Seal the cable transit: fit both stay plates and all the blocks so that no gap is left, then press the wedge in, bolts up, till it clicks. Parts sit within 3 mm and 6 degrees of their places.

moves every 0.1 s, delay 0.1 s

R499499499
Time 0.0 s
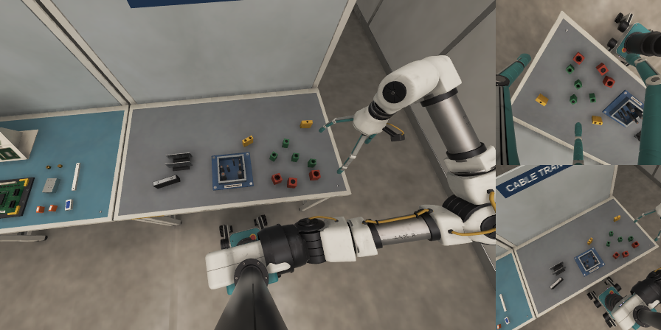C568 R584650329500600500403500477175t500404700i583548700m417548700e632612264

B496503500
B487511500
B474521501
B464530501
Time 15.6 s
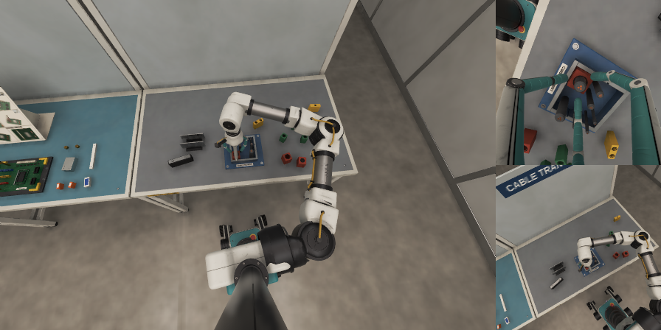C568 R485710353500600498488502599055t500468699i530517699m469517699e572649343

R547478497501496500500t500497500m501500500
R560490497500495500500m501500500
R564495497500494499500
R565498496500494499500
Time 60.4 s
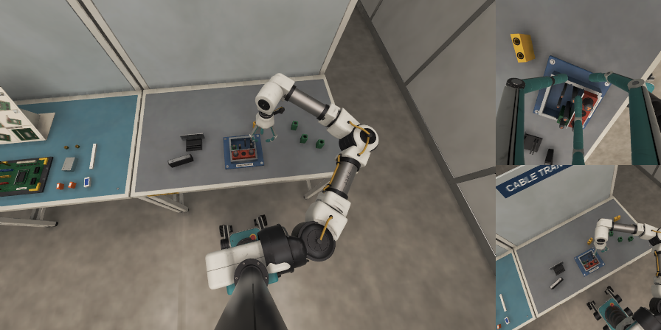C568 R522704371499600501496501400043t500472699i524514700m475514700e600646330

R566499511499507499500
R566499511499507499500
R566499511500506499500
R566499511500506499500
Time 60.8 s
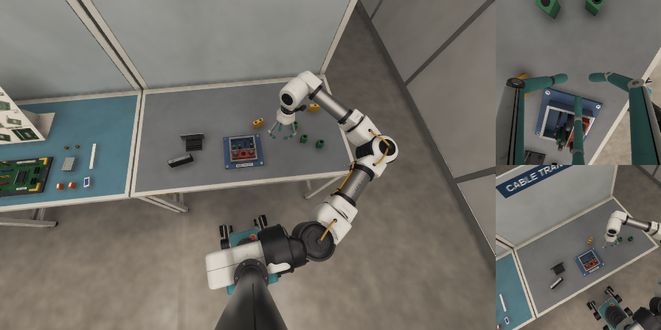C568 R544704375499600500488500401043t500472699i524514700m475514700e613647320

R566501511500506499500
R564504510500506499500
R557513509500506499500e520502476
R548520507500505499500
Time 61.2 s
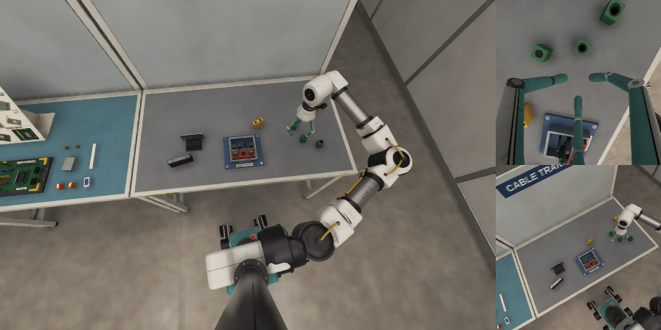C568 R566706379500600500481500402043t500472699i524514700m475514700e621649311

R535524505500504500500
R523523504
R512516501
hold
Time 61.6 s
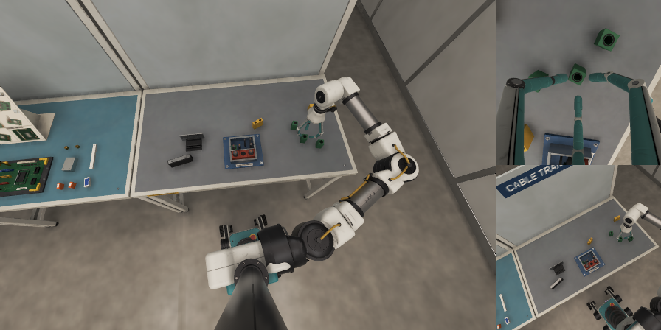C568 R575714381500600500478500402043t500472699i524514700m475514700e624650306

hold
hold
R499505500500497499500
R498511502500495499500
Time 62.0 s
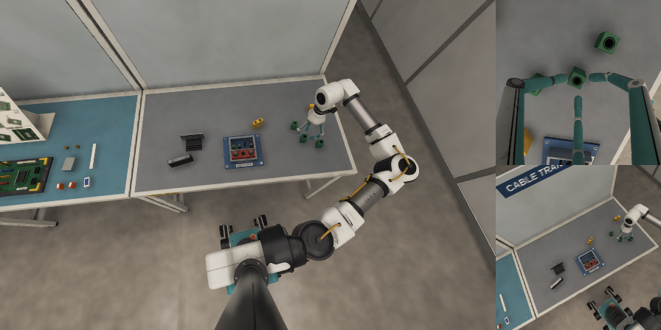C568 R576715381500600500478500402043t500472699i524514700m475514700e624650306

R498515502500495499500
R498515501
R499511499
R499508498
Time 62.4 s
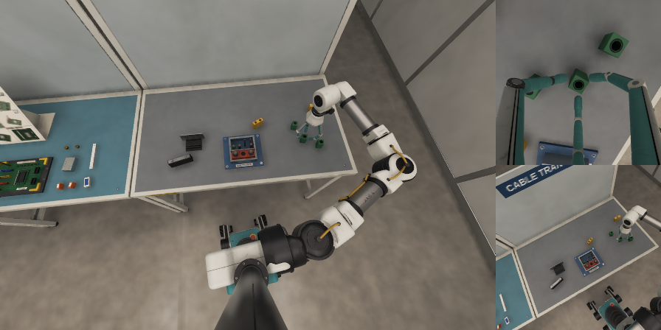C568 R575720382501600500483500402043t500472699i524514700m475514700e623652307

R499504498
hold
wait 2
Rt500502500i497499500m503498500
Rt500508500i492496500m508496500
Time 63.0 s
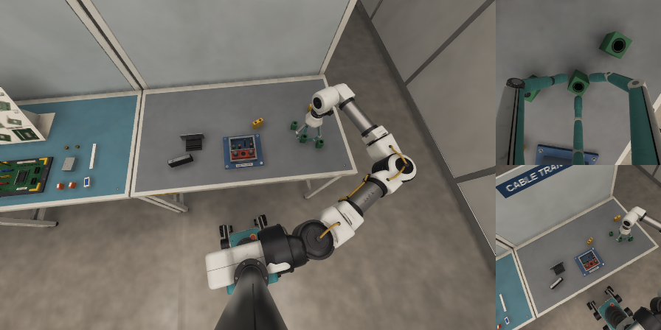C568 R575722382501600500483500402042t500472699i524514700m476514700e623652307

Rt500512500i490494500m510494500
Rt500503500i496497499m505497499
Rt500503498i492496497m508496496
Rm509496496
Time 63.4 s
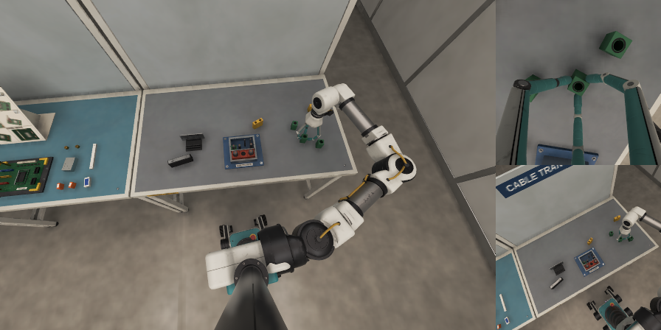C568 R575722382501600500483500402030t500479699i520510700m480510700e624652307

Ri492498497m508498497
R499497499
R499495499
R499490499
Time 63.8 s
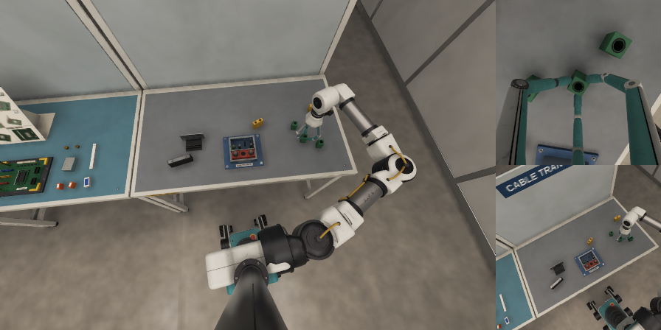C568 R575722382501600500483500402029t500480698i519510699m481510699e623652307

R499485499
R499475499
R498466498500499500500
R494455498500498500500i492498498
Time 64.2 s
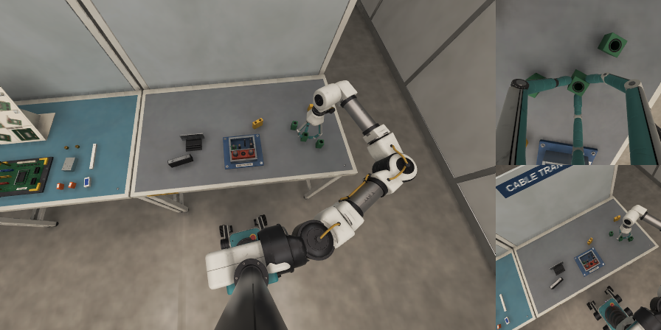C568 R575715382501600500483500401029t500480698i519510699m481510699e623651307

R488449496500497500500
R472452494500496500500
R456462490500495500500e485487518
R442476488500494500500
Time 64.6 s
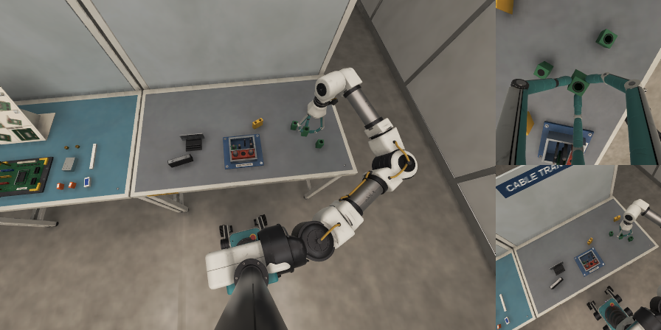C568 R568700381500600500487500401029t500480698i519510699m481510699e620647311

R436487486500494500500
R433495486499494500500
R433498485499494500500
R433499486500495500500
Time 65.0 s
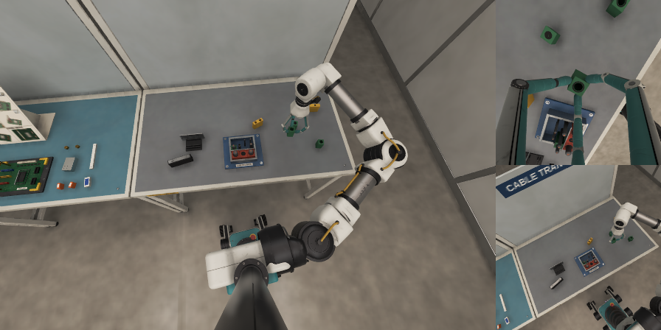C568 R546697376500600500494500400029t500480698i519510699m481510699e612645320

R433499485500495500500
R433499485500495500500
R432499485500494501500e462497527
R433499486500494501500i491499498e459495526
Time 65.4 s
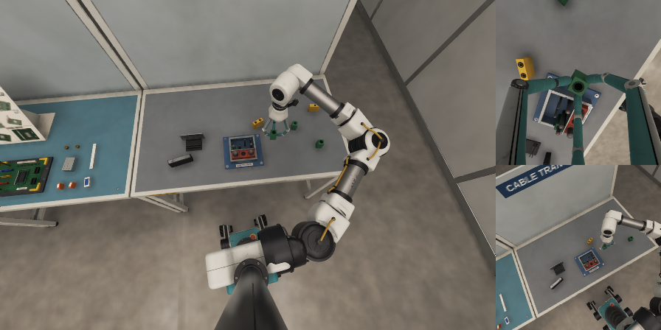C568 R524697372501600500500500400029t500480698i519510699m481510699e599644330

R433498486500494501500
R435499486500494501500
R438500486500495500500i492498498m509498498
R446501488500495500500
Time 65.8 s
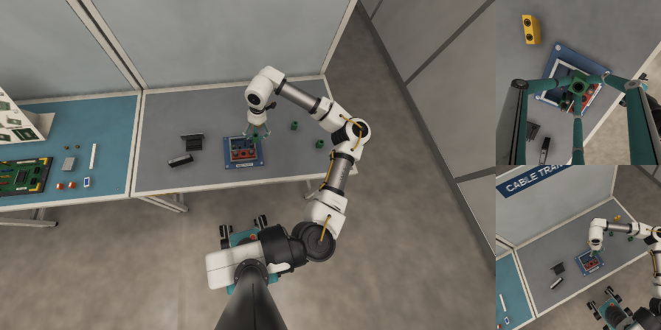C568 R503697367500600500507500400029t500480698i519511699m480510699e584642338

R454503490
R465505492
R475505494501499501500i492497498
R485503496
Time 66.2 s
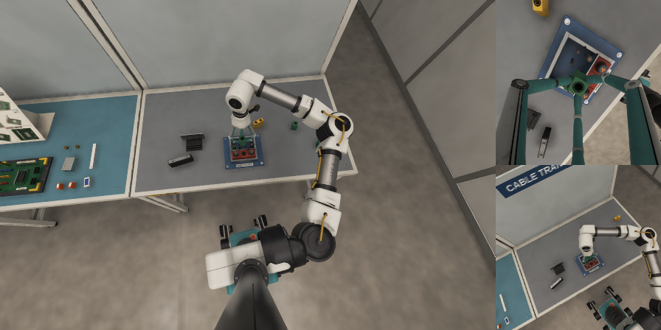C568 R490699365501600500510500401029t500480698i519510699m480510699e574643342

R493501497
hold
hold
hold
R499500498500500499500
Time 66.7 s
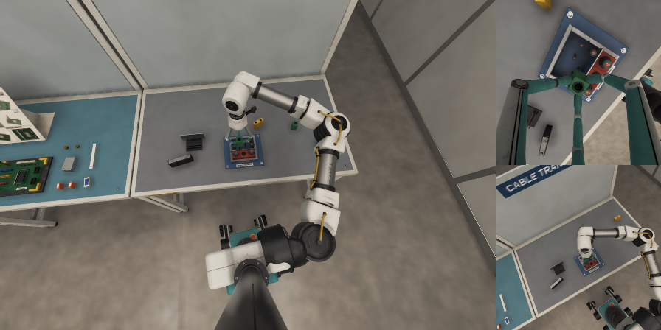C568 R488699365500600500510500401029t500480698i519510699m480510699e573643343

R499502497
R499505497500501499500i491498498
R500507498
R500509499t500501500
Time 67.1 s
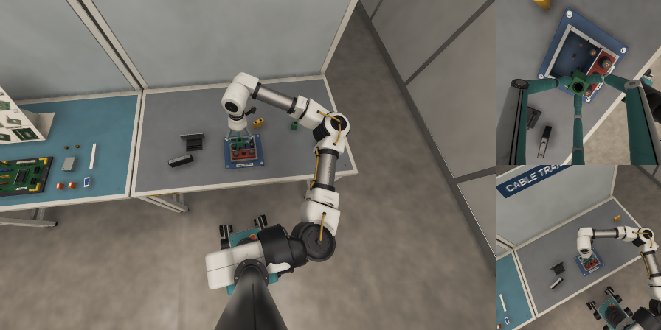C568 R488701364501600500510500400029t500480698i519510699m480510699e573644343

R500511499
R499512499
R500512499
R500511499
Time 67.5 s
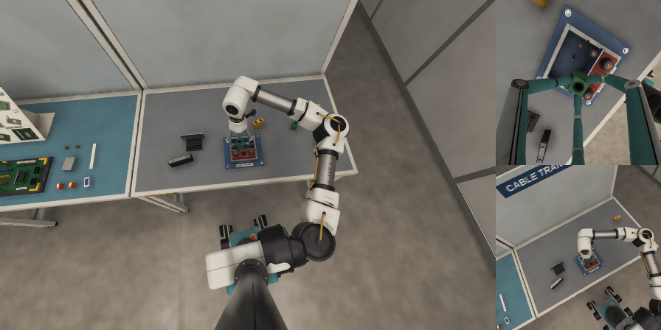C568 R489705364501600500509500400030t500480698i519510699m480510699e573646343

R500511499
R499511499
R498512498
R498512498
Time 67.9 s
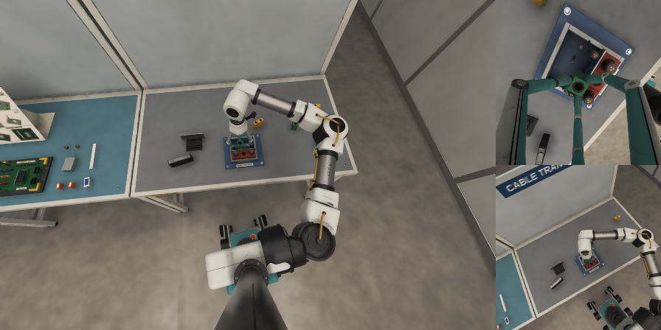C568 R489709364501600500509500400029t500480698i519510699m480510699e573648343

R498512498
R499512499
R499511499
R499508499
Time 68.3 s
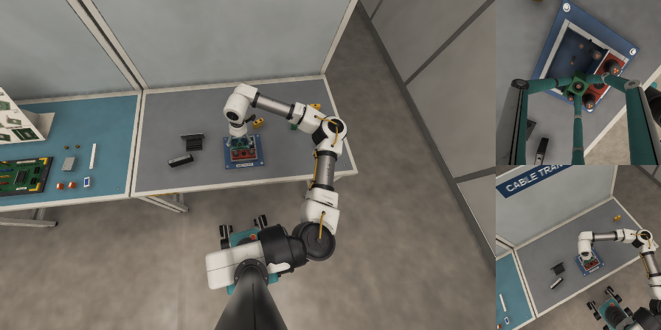C568 R488714364501600500509500400029t500480698i519510699m480510699e573650343

hold
hold
hold
R499498498i493498499m507499499
Rt500501500i498499500m502500500
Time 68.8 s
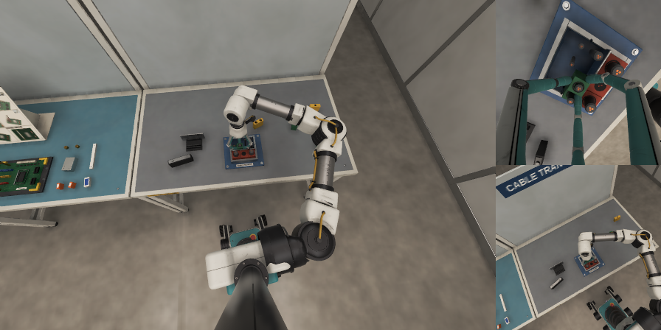C568 R488715364501600500510500400030t500480698i519510699m480510699e573651343

R500496499t500499500i501500500m499500500
R500495499t500498500i501501500m499500500
R500488499t500497500i501501500m498501500
R501480499500499499500t500497500i502502500
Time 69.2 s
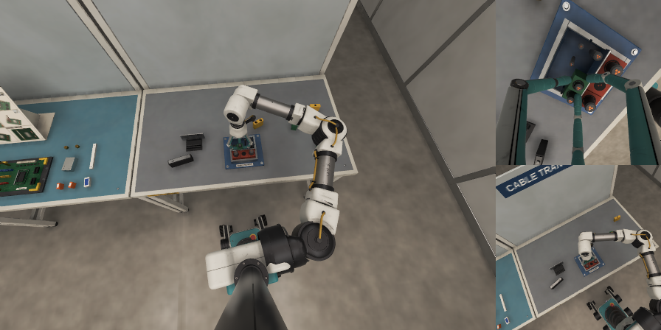C568 R488714364501600500510500400033t500478698i520511699m479511699e573650343

R513473500500493499500t500495501i504503500m497503500
R529470501500487500500
R548478502500482500500t500497501m498502500e543491484
R560487503500479500500t500498500e553495478
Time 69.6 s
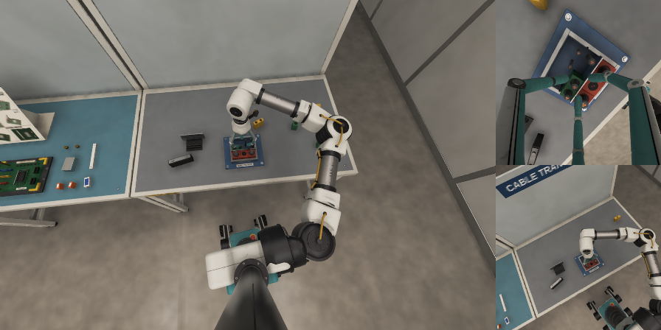C568 R497705365501600500521500402042t500473699i524514699m476514700e581646341

R566495503499478500500
R567498504499477500500t500499500
R568499504499477500500
R567499504500477500500
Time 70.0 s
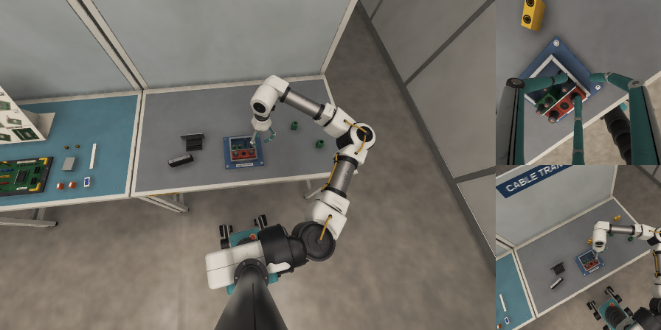C568 R519705367500600500546500411043t500472699i524514699m476514700e598647331

R567498504500477499500
R567498503500477499500
R568498503500477499500
R568499504500477500500
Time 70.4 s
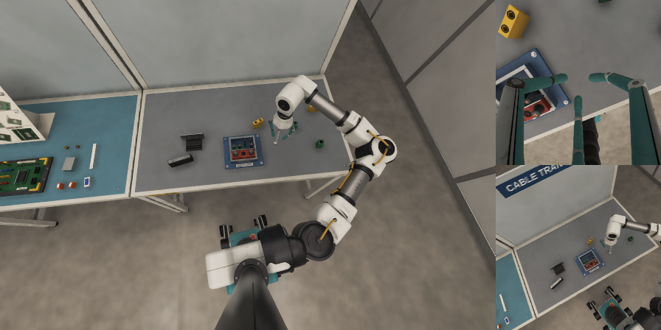C568 R541704368501600500568500427043t500472699i524514699m476514700e613648319

R568499504500477500500
R567499504500477500500
R567498503500477499500
R567498504500477499500
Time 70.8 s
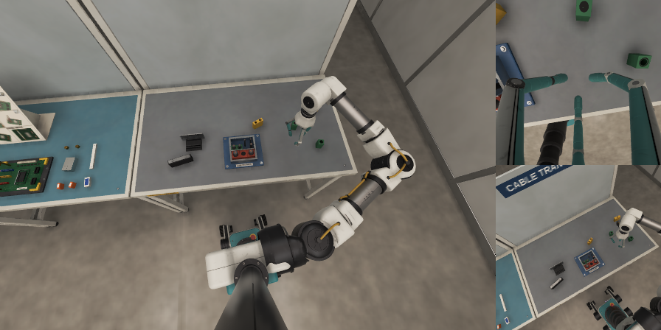C568 R564705370500600500585500447043t500472699i524514699m476514700e624649307

R567500504500477499500
R566505504500477500500
R560513503500479500500
R550521502500481500500
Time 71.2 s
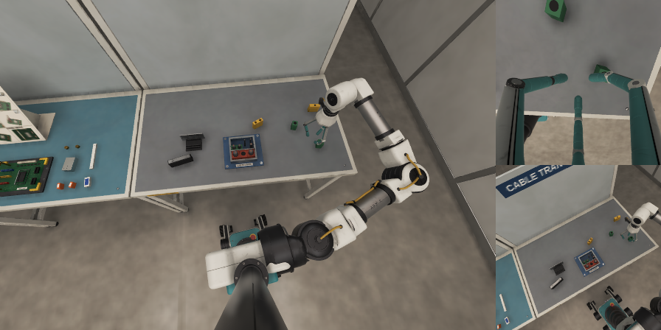C568 R586706372500600500596500471043t500472699i524514699m476514700e630650296

R536524501500486499500
R523523500500490499500
R512515500
hold
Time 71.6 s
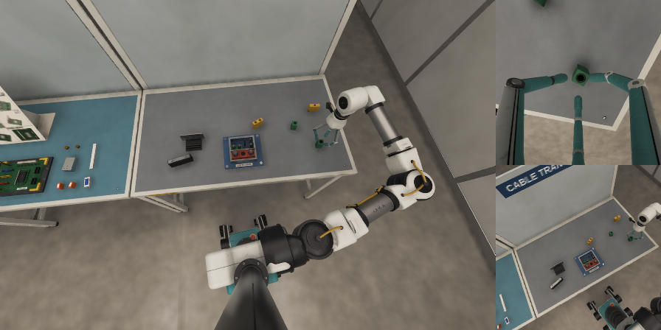C568 R596714373500600499599500484043t500472699i524514699m476514700e632651292

hold
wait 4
R498498499
hold
hold
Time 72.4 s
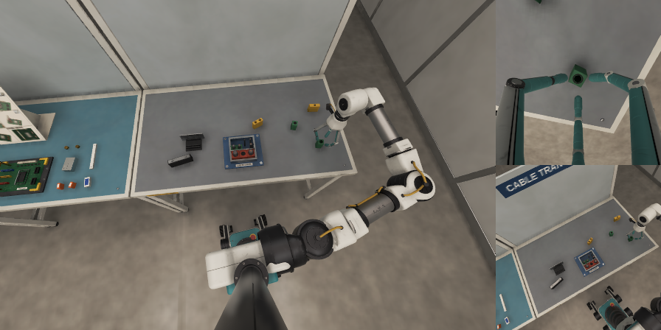C568 R597715373500600500599500485043t500472699i524514699m476514700e632651292

R498499500500498500500
R498501501500497500500
R498504501500496500500
R498507501501497500500
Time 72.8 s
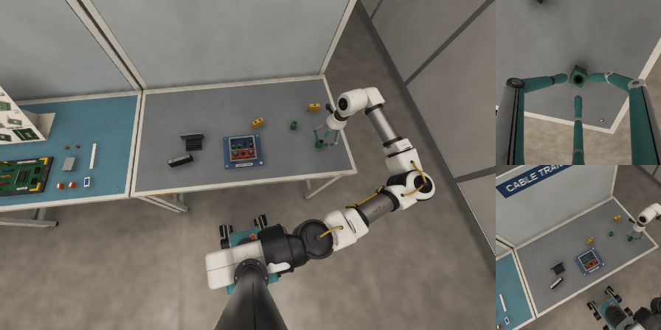C568 R596715373500600500599500487043t500472699i524514699m476514700e632651292

R498511500501498500500
R499513499
R499513499
R499510499
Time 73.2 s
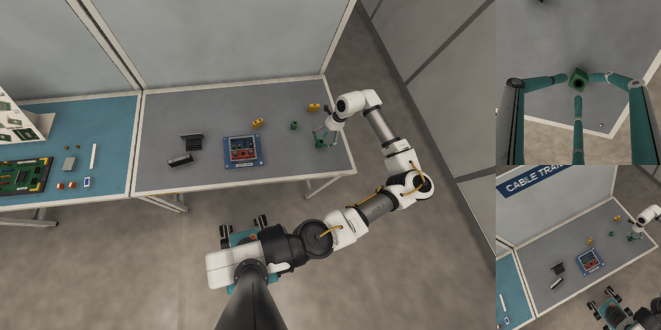C568 R596719374500600500599500489043t500472699i524514699m476514700e632652292

R499506499
hold
hold
hold
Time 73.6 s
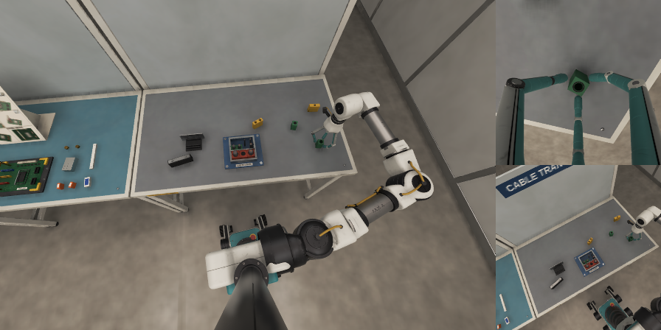C568 R596722374500600500599500489043t500472699i524514699m476514700e632652292

hold
Rt500505500i495497500m505497500
Rt500511500i490495500m510495500
Rt500511500i490495500m510495500
Rt500502499i495498498m505497498
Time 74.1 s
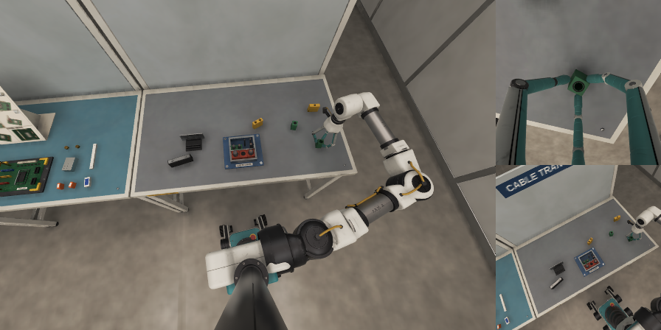C568 R596722374500600500599500489030t500480700i519511700m480511701e632652292

Rt500502498i492496496m509495496
Rm509496496
Ri493498498m508498498
R499497498
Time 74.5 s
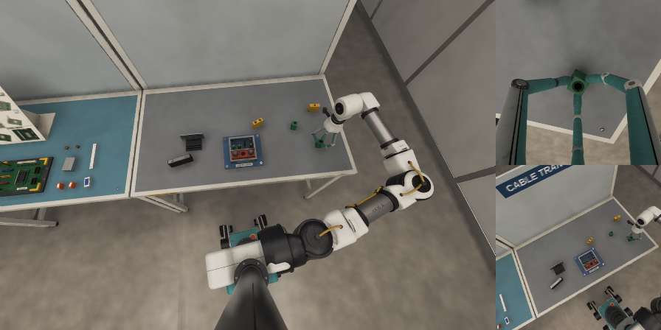C568 R596722374500600500599500489029t500480698i519510699m481510699e632652292

R499493498
R499487499
R499479499
R499469499i492498498
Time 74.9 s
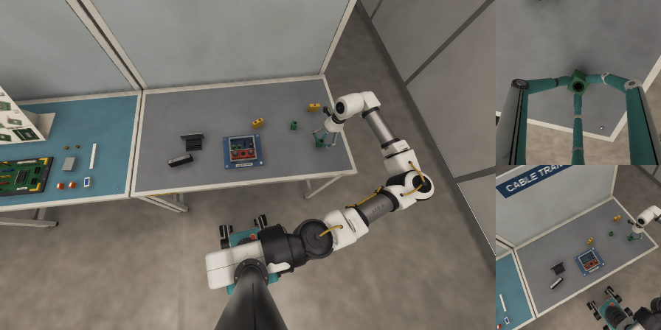C568 R596719374500600500599500489029t500480698i519510699m481510699e632652292

R496458499500499500500e498492505
R490449498500498500500e496490509
R477449497500497500500e493489514
R459457495500496500500
